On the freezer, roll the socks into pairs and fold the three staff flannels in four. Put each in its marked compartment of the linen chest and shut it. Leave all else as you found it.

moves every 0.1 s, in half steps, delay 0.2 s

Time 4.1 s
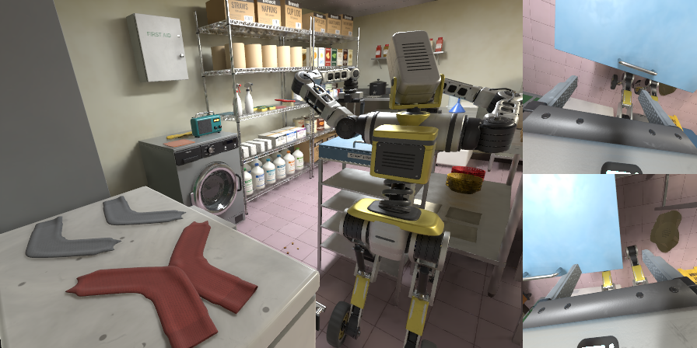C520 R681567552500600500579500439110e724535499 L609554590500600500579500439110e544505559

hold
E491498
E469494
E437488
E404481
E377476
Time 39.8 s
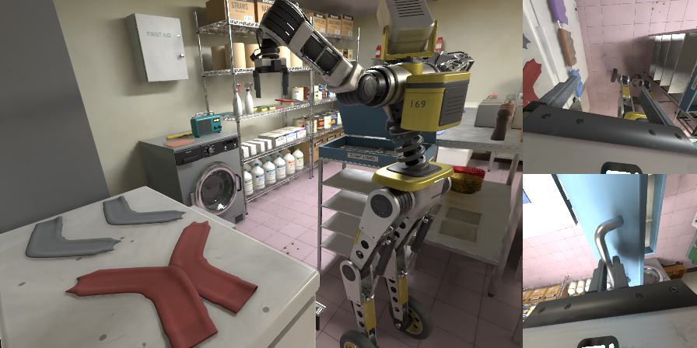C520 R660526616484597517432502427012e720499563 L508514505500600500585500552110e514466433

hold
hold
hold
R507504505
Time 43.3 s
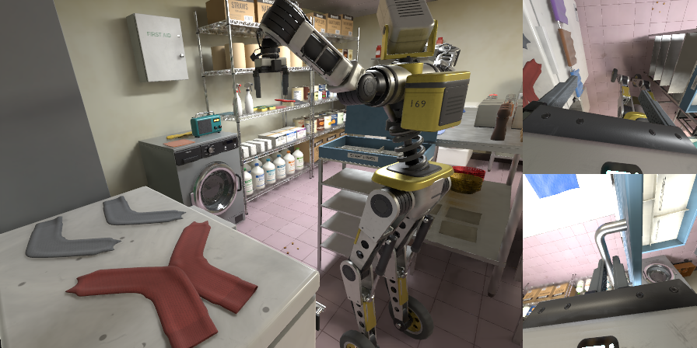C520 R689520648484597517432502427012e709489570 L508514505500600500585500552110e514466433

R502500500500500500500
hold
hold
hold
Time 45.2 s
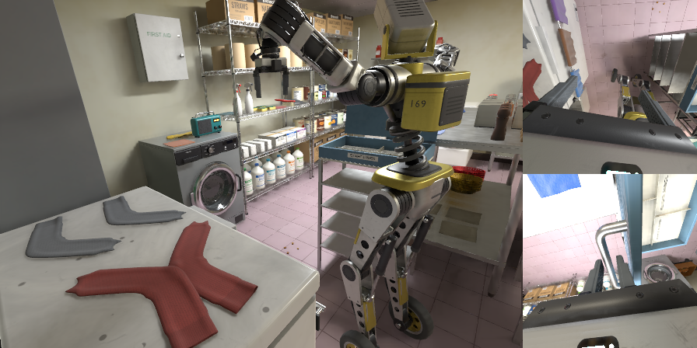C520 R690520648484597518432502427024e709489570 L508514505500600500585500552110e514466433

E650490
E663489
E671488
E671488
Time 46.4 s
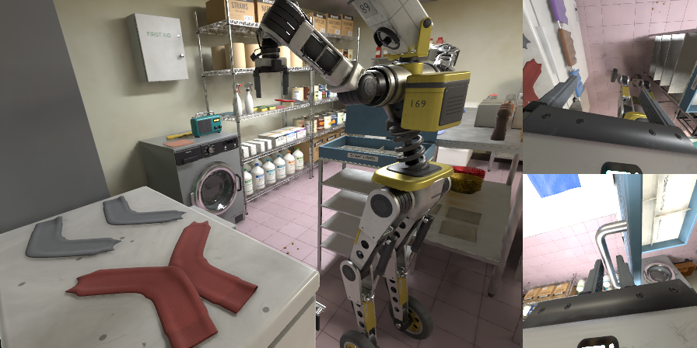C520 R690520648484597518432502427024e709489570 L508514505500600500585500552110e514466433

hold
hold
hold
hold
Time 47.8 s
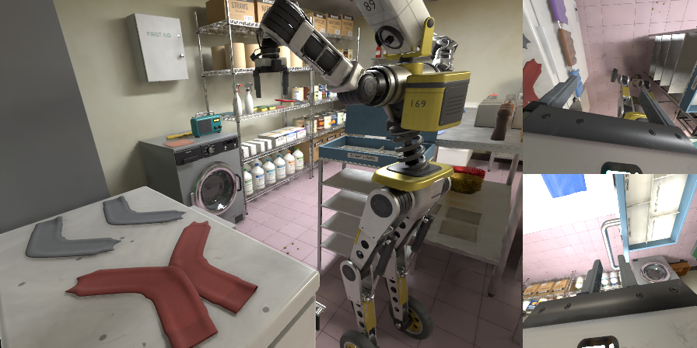C520 R693503645484597517435503424029e704481570 L508514505500600500585500552110e514466433

R430498460500466494503
R421498456500466494500
R420500453502468494504e506496493
R427500451502468494500e504492493
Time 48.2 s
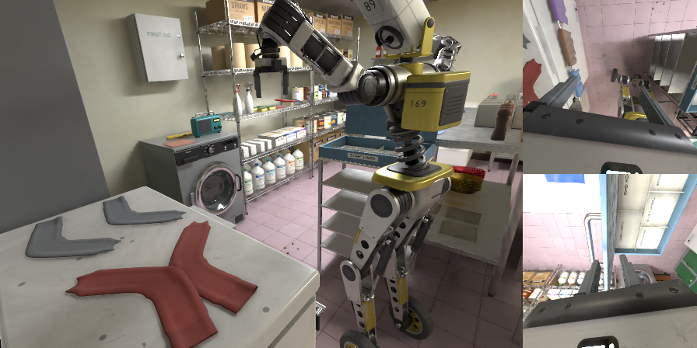C520 R681502638485598515454507411035e707482569 L508514505500600500585500552110e514466433

R435500453502468494500
R447500459501466496500
R460500465499466496503
R471500471499468496500
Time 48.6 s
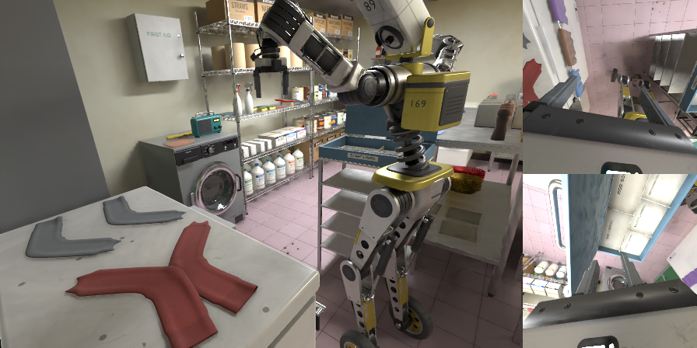C520 R665502628487598514478511403039e708481568 L508514505500600500585500552110e514466433

R473500471501468498500
R476502470501466498500
R478504470501466498500
R475504472501466498500
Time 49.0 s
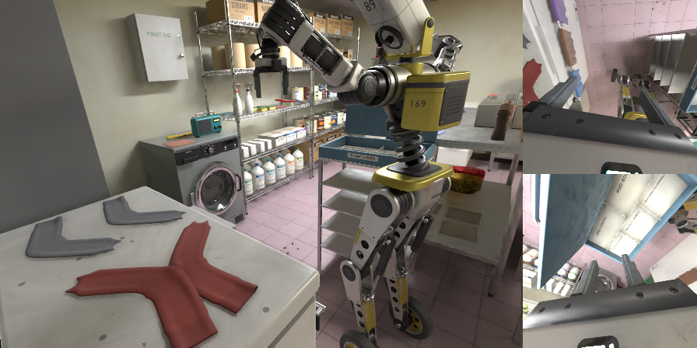C520 R658502621487599511503511401042e708481568 L508514505500600500585500552110e514466434

R475506472501466498503
R476508474501468496500
R476508476501468496504
R476508476501466498500e496494501
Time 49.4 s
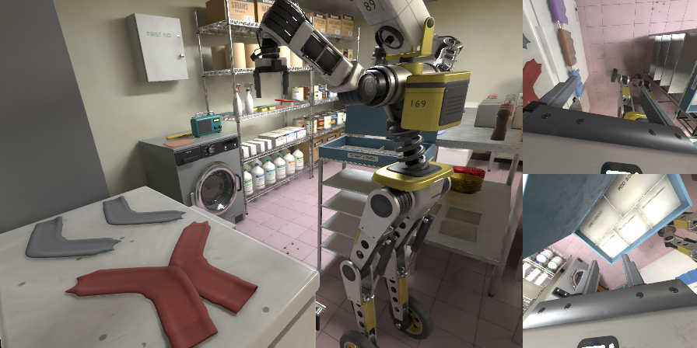C520 R653503615487599508528512405042e708482568 L508514505500600500585500552110e514466433

R478510477501466498500e498494499
R480510475501468498500
R480510475501468496503
R482510478501466496500
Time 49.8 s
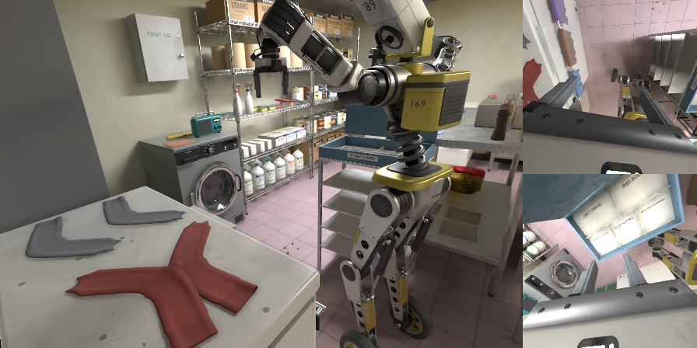C520 R647505610487599506551512415046e707481568 L508514505500600500585500552110e514466433

R480512477501466498500
R482514478501468498500
R483512480501468498500
R483512480501466496500
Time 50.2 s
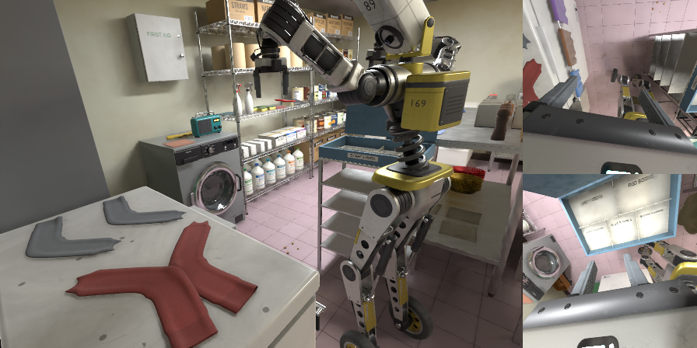C520 R643508604489599503573511433049e706482569 L508514505500600500585500552110e514466433

R485514481501466496503
R484514483501468496500
R486516485501468498503
R488518484501466498500e496498501
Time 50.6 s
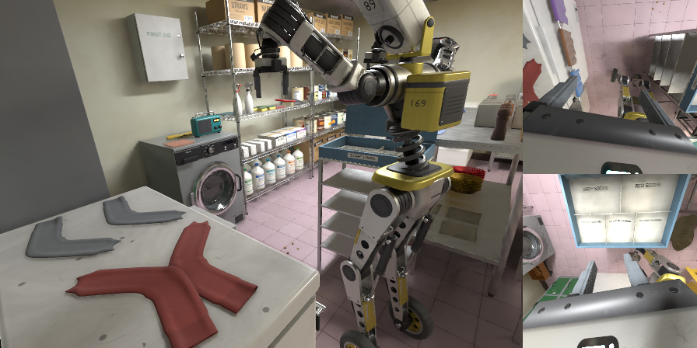C520 R639510600490600502586509451050e705482570 L508514505500600500585500552110e514466433

R488518484501466498500
R488516484501468496500
R489518486501468496500
R491520487501466498505
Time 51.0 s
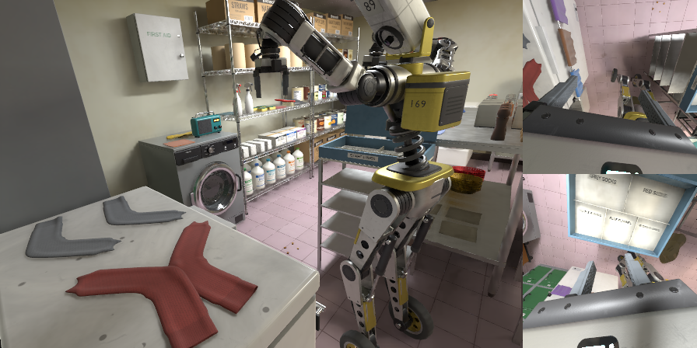C520 R637514597492600501596508474053e704482571 L508514505500600500585500552110e514466433

R491522487501466498504
R491522489501468496500
R491520489501468496500
R495522490501468498500
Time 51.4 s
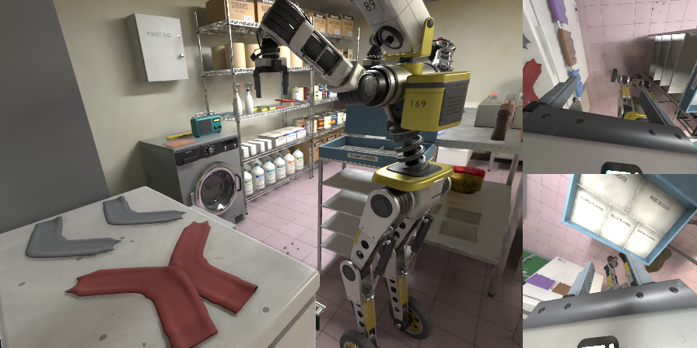C520 R634518594494600499600506499057e703483572 L508514505500600500585500552110e514466433

R497522491501468498500
R498524493501466496505e498500501
R496524493501466496503
R497524495501468498500
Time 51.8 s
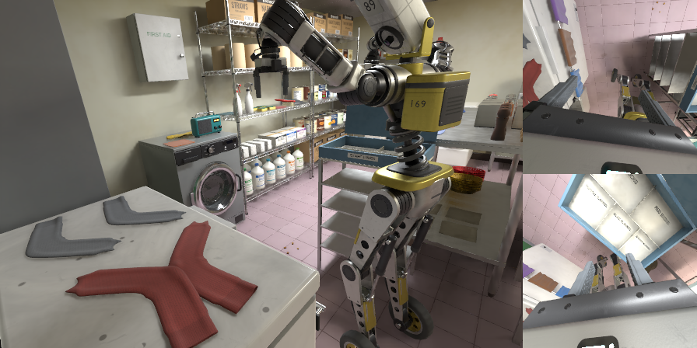C520 R633523592497600499597503523057e703485573 L508514505500600500585500552110e514466433

R501524496501468498500
R501518498501476498500
R500512500501486498500
hold
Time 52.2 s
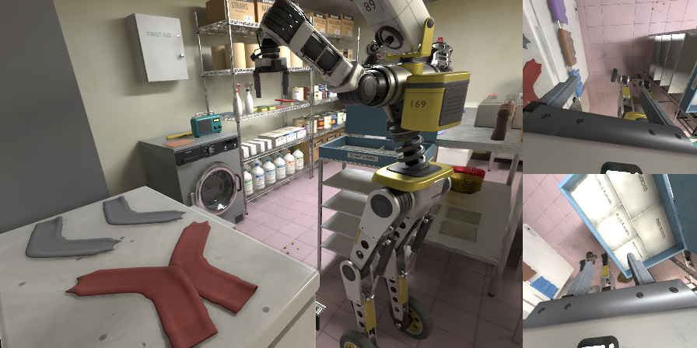C520 R633528590499600499588501547060e702486574 L508514505500600500585500552110e514466433

R500502500500498500500
hold
hold
B500500504
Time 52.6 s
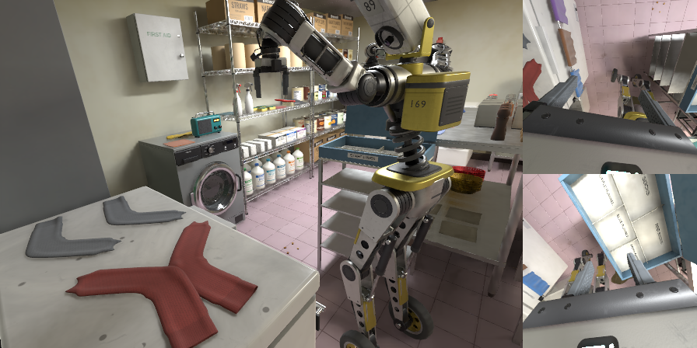C520 R633530590500600500585500553060e702486574 L508514505500600500585500552110e514466433

B500500517
B500500535
L499500497 B500500551
R496500499 B500500560
L499500497 B500500563
